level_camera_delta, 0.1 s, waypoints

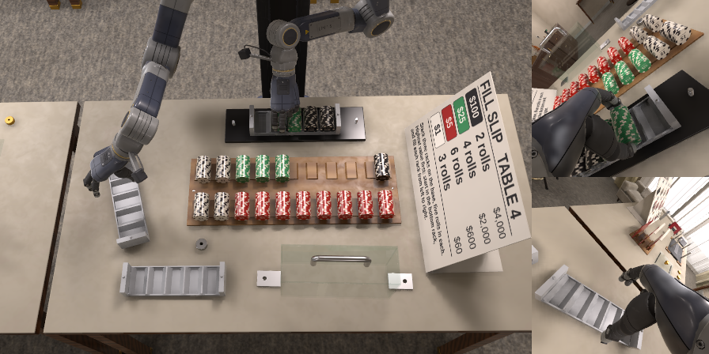R -415 1190 553, 0 100 0, -96 0 -28, 92, tips 15 -7 125, 24 100 126, 6 100 125, -10 40 66, -21 39 60. L -2 1248 787, 0 100 0, 0 0 100, 61, tips 16 -9 125, 24 -85 125, 6 -85 125, -10 -42 56, -22 -42 50. Base. Camera 1303, -3 90 43, 100 3 0

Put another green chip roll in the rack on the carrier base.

R501500500500498500500t500500500i500500500r500500500l500500500 L500499500500501500485t500476497i499511500m500513498r500500500l501501501 B500500500
